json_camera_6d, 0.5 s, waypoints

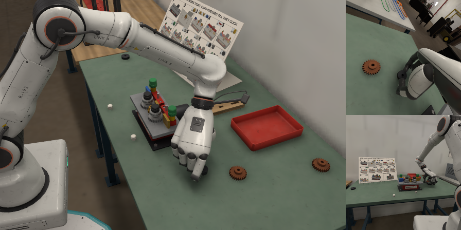R 79 165 977, 0 77 64, -30 61 -74, 15, tips 24 41 154, 25 91 155, 9 64 89, -15 61 80, -31 60 72. Base. Camera 755, 0 -77 -64
{"arm": {"position": [0.079, 0.165, 0.977], "rotation": [0.953, 0.193, -0.234, -0.303, 0.606, -0.735], "gripper": 0.015, "thumb": [0.024, 0.041, 0.154], "index": [0.025, 0.091, 0.155], "middle": [0.009, 0.064, 0.089], "ring": [-0.015, 0.061, 0.080], "little": [-0.031, 0.060, 0.072]}, "base": [0.000, 0.000, 0.000]}

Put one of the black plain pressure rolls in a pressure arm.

{"arm": {"position": [0.078, 0.135, 0.954], "rotation": [0.953, 0.193, -0.234, -0.303, 0.606, -0.735], "gripper": 0.000, "thumb": [0.025, 0.060, 0.147], "index": [0.028, 0.073, 0.147], "middle": [0.009, 0.064, 0.088], "ring": [-0.015, 0.061, 0.080], "little": [-0.031, 0.060, 0.072]}, "base": [0.000, 0.000, 0.000]}
